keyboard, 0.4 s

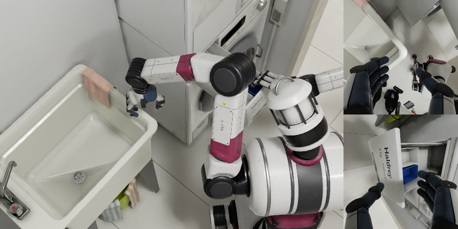R 303 1579 857, -46 80 39, -61 -60 52, 74, tips 0 -47 145, 23 45 147, 0 45 146, -23 45 147. L -141 1449 725, 0 100 0, 100 0 7, 59, tips 0 42 145, 23 -35 147, 0 -35 147, -23 -35 147. Camera 2438, -3 90 43, 100 3 0

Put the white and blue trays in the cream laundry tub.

R> d61 r29 w19 L> x17 thumb 0 -8 0 index 0 3 0 middle 0 3 0 ring 0 3 0
